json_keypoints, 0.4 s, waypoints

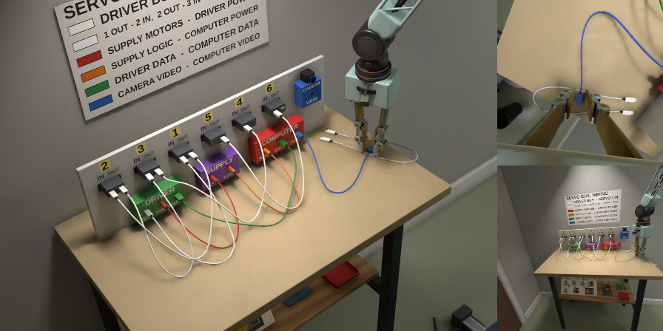R 245 -575 27, -2 -1 -100, 39 -92 0, 28. Base. Camera 1314 474 1198, -41 -65 -64, -81 59 -8
{"arm": {"points": [247.5, -573.9, 147.2, 235.1, -553.0, 27.3, 253.9, -597.3, 27.3]}, "base": [0.0, 0.0, 0.000]}

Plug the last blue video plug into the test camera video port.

{"arm": {"points": [248.0, -574.1, 146.4, 237.6, -558.0, 26.4, 252.5, -593.1, 26.4]}}
